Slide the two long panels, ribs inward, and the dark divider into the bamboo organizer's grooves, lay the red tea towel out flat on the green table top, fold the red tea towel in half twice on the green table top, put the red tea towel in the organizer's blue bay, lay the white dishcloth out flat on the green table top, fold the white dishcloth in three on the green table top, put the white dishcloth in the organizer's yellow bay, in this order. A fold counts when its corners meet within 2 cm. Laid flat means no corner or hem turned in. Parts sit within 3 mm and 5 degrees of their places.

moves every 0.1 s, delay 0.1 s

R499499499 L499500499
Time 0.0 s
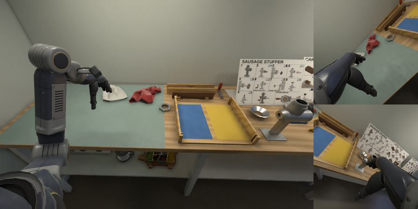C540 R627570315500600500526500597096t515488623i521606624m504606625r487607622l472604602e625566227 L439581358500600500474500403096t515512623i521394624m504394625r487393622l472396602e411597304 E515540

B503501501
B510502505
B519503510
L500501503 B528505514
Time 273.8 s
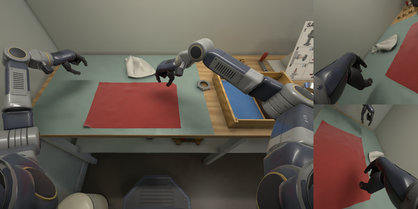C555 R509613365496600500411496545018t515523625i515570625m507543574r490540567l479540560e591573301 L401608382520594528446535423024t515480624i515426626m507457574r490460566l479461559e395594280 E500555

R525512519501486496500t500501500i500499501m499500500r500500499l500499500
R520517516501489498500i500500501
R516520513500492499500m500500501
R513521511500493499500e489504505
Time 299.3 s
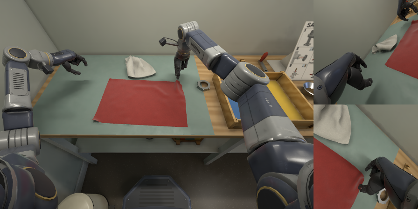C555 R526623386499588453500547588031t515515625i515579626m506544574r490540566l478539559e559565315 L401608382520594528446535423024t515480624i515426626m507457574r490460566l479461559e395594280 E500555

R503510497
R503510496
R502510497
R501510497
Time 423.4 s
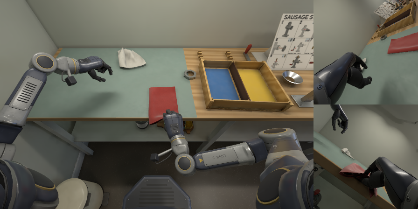C555 R507632326485566574487425564000t514537626i516555626m506543574r490540566l479539560e594599281 L437606366525593525430535438016t515475624i515431625m506456574r490460566l478461560e384588268 E500555

Rt501514495i502487495m500500499r500500499l500500499
Rt503525489i505474489m500500497r500500497l500500497
Rt505535482i508463481l501500497
Rm500500497r500500497
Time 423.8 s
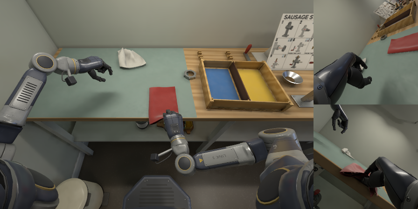C555 R507632326485566574487425564000t514538625i516553626m506544572r490540564l479539557e594599281 L437606366525593525430535438016t515475624i515431625m506456574r490460566l478461560e384588268 E500555

Rm500500497r500500497l501501498
R500499500t505537482i507466481m500500497l500500498
R500496501499500500500m500500497r500500497l500500498
R501492503498500500500m500500497r500500497l500500498
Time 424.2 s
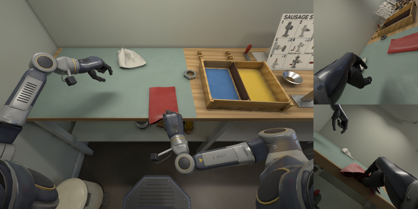C555 R507631327485567573487425565000t514538625i516553626m506544568r490540560l479540555e594599281 L437606366525593525430535438016t515475624i515431625m506456574r490460566l478461560e384588268 E500555

R501487505497500499500m500500497l500501498
R501483507496500499500m500500497r500501498l500501498e505490505
R501481508495500499500m500500497r500501498l500501498
R501481508495500499500m500501498
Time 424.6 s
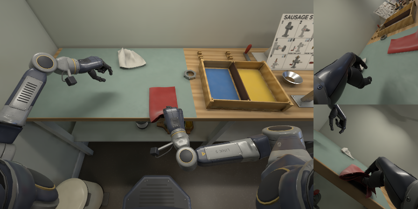C555 R507625330486571569486430569000t514538625i517553626m506544564r490541558l479541552e596596283 L437606366525593525430535438016t515475624i515431625m506456574r490460566l478461560e384589268 E500555

R501481508495500499500r500501499l500501499
R502480509495500499500m500501499l500501499
R501480510495500500500r499501499
R501479511495501501500r499501499e502491507
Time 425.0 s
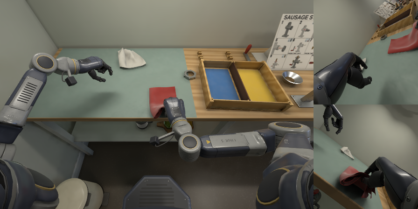C555 R508617334487577563485436575000t514538625i517553626m506545563r490542557l478542551e597593284 L437606366525593525430535438016t515475624i515431625m506456574r490460566l478461560e384589268 E500555

R501479513494501503500r499501499
R500478515494501503500
R501478516494502503500r500501500
R502478516494502504500
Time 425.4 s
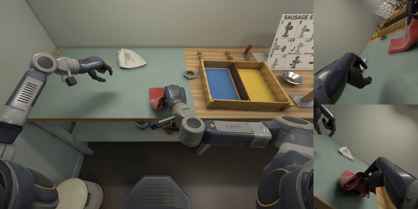C555 R508608341485582555489443581000t514537625i517553626m506545563r490542556l478542551e597589287 L437606366525593525430535438016t515475624i515431625m506456574r490460566l478461560e384589268 E500555

R502479516494502504500e499487511
R503478516494502503500
R503478516494501503500
R503478516495501503500
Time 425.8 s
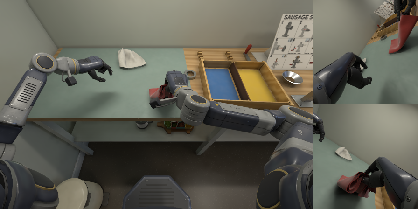C555 R509597349481586547494452587000t514537625i517553626m506545563r490543556l478542551e597583292 L437606366525593525430535438016t515475624i515431625m506456574r490460566l478461560e384588268 E500555

R503478516495502503500
R504478515495502502500e498482511
R505478515496501501500
R505478515496501501500
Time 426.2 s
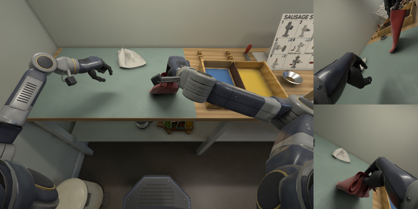C555 R510589355480589541497457590000t514537625i517553626m506545563r490543556l478542551e596576296 L437606366525593525430535438016t515475624i515431625m506456574r490460566l478461560e384588268 E500555

R505479515496501501500
R506479515496501501500
R506479514496502501500
R507479514496501501500e498482506
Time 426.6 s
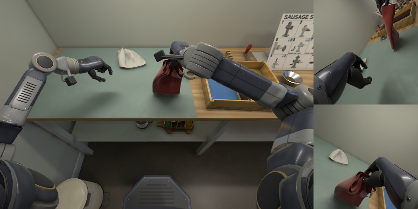C555 R512580362479591536500464593000t514537625i517553626m506545563r490543556l478542551e594570299 L437606366525593525430535438016t515475624i515431625m506456574r490460566l478461560e384588268 E500555

R510480514496500501500
R514481513497501500500
R516482511497501500500
R516483510497500500500
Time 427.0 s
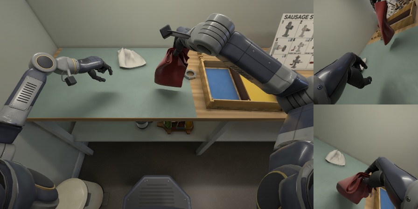C555 R517572368479593530501469595000t514537625i517553626m506545563r490543556l478542551e595563300 L437606366525593525430535438016t515475624i515431625m506456574r490460566l478461560e384588268 E500555

R517483510498500500500
R515485508498500500500
R510489505
R506494503
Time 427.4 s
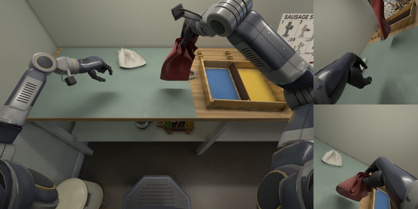C555 R523566371479594527500472596000t514537625i517553626m506545563r490543556l478542551e596560299 L437606366525593525430535438016t515475624i515431625m506456574r490460566l478461560e383588268 E500555

R503497501500500500500
R501499499
hold
hold
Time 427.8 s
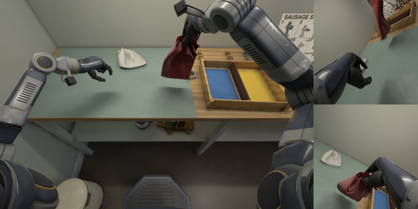C555 R523565372479594527500473596000t514537625i517553626m506545563r490543556l478542551e597560299 L437606366525593525430535438016t515475624i515431625m506456574r490460566l478461560e384588268 E500555

hold
hold
hold
hold
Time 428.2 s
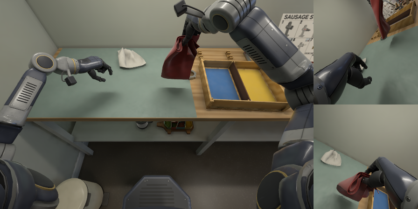C555 R523565372479594527500473596000t514537625i517553626m506545563r490543556l478542551e597560299 L437606366525593525430535438016t515475624i515431625m506456574r490460566l478461560e384588268 E500555

hold
hold
hold
hold
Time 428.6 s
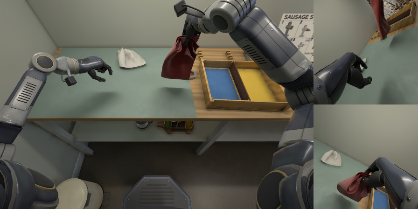C555 R523565372479594527500473596000t514537625i517553626m506545563r490543556l478542551e597560299 L437606366525593525430535438016t515475624i515431625m506456574r490460566l478461560e384588268 E500555

hold
hold
hold
hold
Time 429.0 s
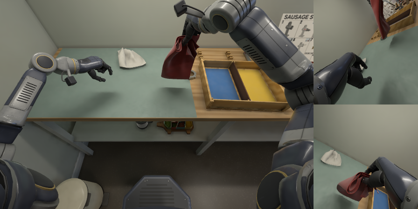C555 R523565372479594527500473596000t514537625i517553626m506545563r490543556l478542551e597560299 L437606366525593525430535438016t515475624i515431625m506456574r490460566l478461560e384588268 E500555

hold
hold
hold
hold
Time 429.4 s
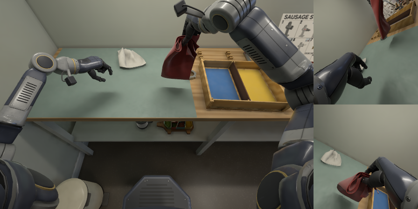C555 R523565372479594527500472596000t514537625i517553626m506545563r490543556l478542551e597560299 L437606366525593525430535438016t515475624i515431625m506456574r490460566l478461560e384588268 E500555

hold
hold
hold
hold
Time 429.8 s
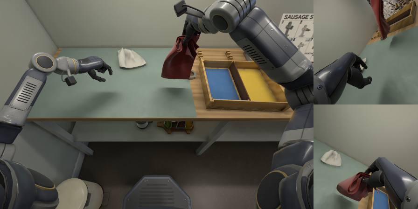C555 R523565372479594527500472596000t514537625i517553626m506545563r490543556l478542551e597560299 L437606366525593525430535438016t515475624i515431625m506456574r490460566l478461560e384588268 E500555

hold
hold
hold
hold
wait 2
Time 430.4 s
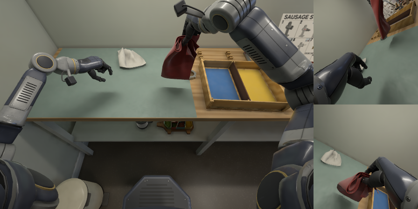C555 R523565372479594527500472596000t514537625i517553626m506545563r490543556l478542551e597560299 L437606366525593525430535438016t515475624i515431625m506456574r490460566l478461560e384588268 E500555

hold
R503498500e502497499
R506498501
R510497504
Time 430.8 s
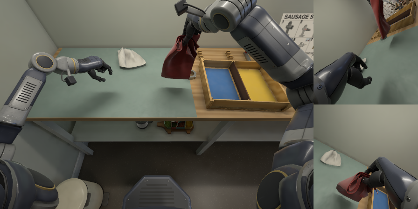C555 R525565372479594527500473596000t514537625i517553626m506545563r490543556l478542551e598559299 L437605366525593525430535438016t515475624i515431625m506456574r490460566l478461560e383588268 E500555

R513496507
R518496509499500500500
R521495511499501500500
R523494513
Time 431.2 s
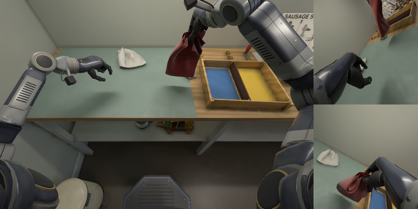C555 R533563378479594526501474596000t514537625i517553626m506545563r490543556l478542551e599559297 L437605366525593525430535438016t515475624i515431625m506456574r490460566l478461560e383588268 E500555

R524494513e504497496
R524494513
R524494513500501500500
R524495513
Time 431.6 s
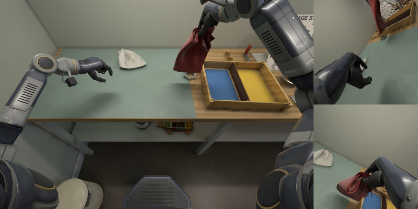C555 R544562384480594526502474597000t514537625i517553626m506545563r490543556l478542551e601560296 L437607366525594525430535438016t515475624i515431625m506456574r490460566l478461560e384589268 E500555

R524495512500501500500
R525497512
R525498512e503497498
R525498511500501500500
